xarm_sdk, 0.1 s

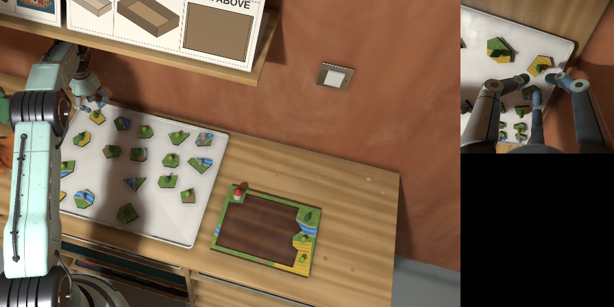R 629 245 90, -1 0 -100, 97 -24 -1, 30, tips 0 -23 147, 21 12 146, -20 12 146. Base. Camera -83 -381 1200, 51 10 -85, 27 -96 4
arm.set_servo_cartesian([629.4, 244.8, 89.6, -179.6, 0.1, 76.1])
arm.set_gripper_position(181)
arm.move_thumb(0.0, -23.0, 146.7)
arm.move_index(20.5, 11.8, 146.3)
arm.move_middle(-19.7, 11.5, 146.1)
base.move(0.0, 0.0, 0.0)

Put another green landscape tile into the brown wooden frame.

arm.set_servo_cartesian([632.3, 253.8, 82.6, -179.6, 0.1, 73.6])
arm.set_gripper_position(183)
arm.move_index(20.6, 12.0, 146.3)
arm.move_middle(-19.7, 11.6, 146.1)
base.move(-0.1, 0.0, 0.0)
